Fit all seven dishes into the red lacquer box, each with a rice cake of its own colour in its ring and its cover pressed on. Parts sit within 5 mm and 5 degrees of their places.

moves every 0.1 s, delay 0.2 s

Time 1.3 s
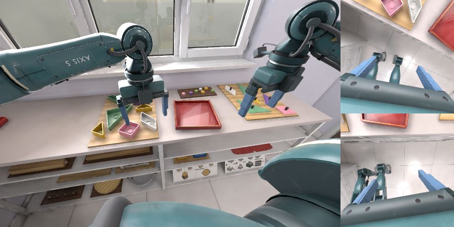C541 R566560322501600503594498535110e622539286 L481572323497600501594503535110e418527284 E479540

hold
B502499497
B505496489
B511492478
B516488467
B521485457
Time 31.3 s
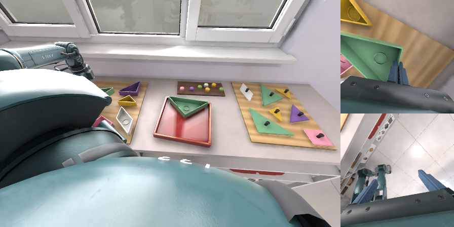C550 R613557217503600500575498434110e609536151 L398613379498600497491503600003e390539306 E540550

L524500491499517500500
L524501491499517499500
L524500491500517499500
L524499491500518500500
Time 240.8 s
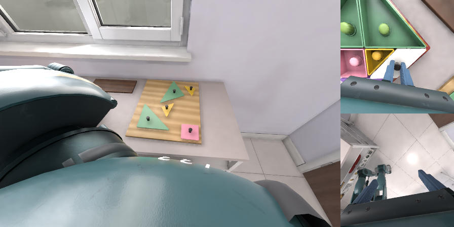C550 R613558217503600500575498434110e608536151 L395622359491599514594504533017e383533287 E540550

L500500501
L500498501
L500497500
L500497500
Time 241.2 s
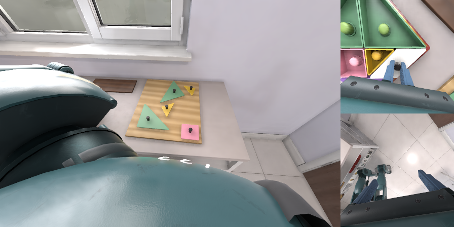C550 R613557217503600500575498434110e608536150 L396621359491599514594504533017e383533286 E540550

hold
hold
L500500499
hold
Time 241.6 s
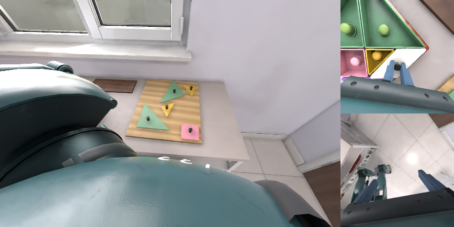C550 R613557217503600500575498434110e608536151 L396621359491599514594504533017e383533286 E540550

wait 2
L500499500
L499499500
L499498499
L500497499
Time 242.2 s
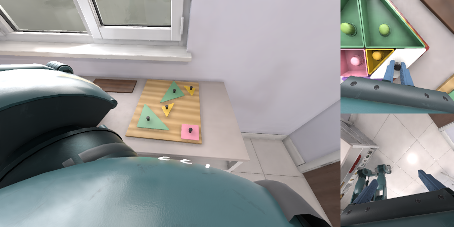C550 R613557217503600500575498434110e608536150 L396620359491599514594504533017e383533286 E540550

hold
hold
hold
L499500500
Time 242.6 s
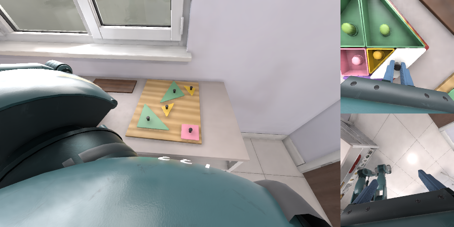C550 R613557217503600500575498434110e608536150 L395620358491599514594504533017e383532285 E540550

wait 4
L500501500
hold
L500502500
L501503500e499504498
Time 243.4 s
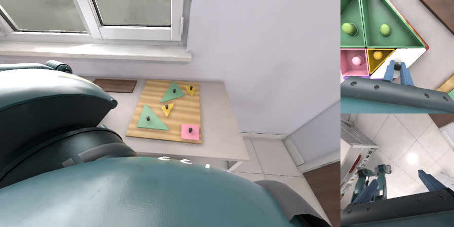C550 R613557217503600500575498434110e608536151 L395620358491599514594504533017e383532286 E540550

Re500500500 L501503500
L500503499
L500503499
L500503500
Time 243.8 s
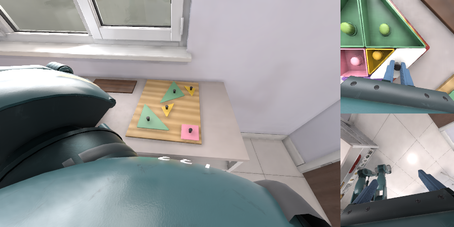C550 R613557217503600500575498434110e608536150 L395621358491599514594504533017e383534285 E540550

L500505500
L500505500
L500506500500500500500
L500508500
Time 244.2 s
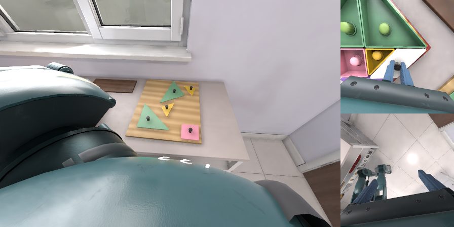C550 R613557217503600500575498434110e608536151 L395622358491599514594504533017e383534286 E540550

L500509500
L500510500
L500511500
hold
L500512500
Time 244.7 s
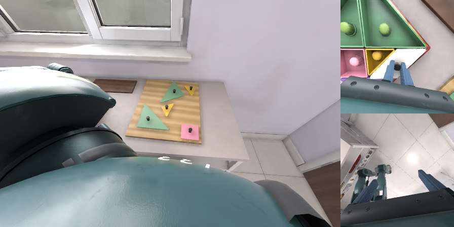C550 R613558217503600501575498434110e608536151 L395622359491598515594504533017e383534286 E540550

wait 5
L501511501
hold
L501509501
L501506500
L501504500
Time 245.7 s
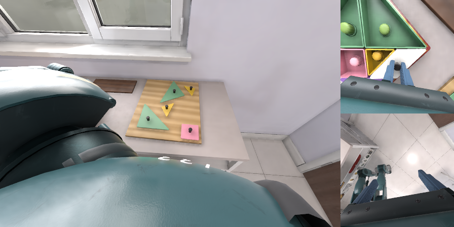C550 R613558217503600501575498434110e608536151 L395622359491598515594504533017e383534286 E540550

L501502500
L501500500
L501498500
L501496500
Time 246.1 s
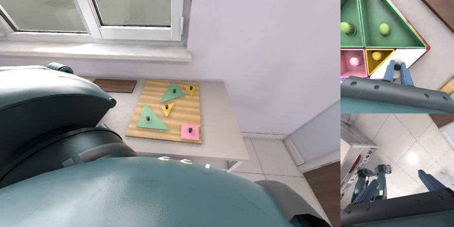C550 R613557217503600500575498434110e608536151 L395621358491599514594504533017e383534286 E540550

L500496500
L499497500
L499498500
L500499500
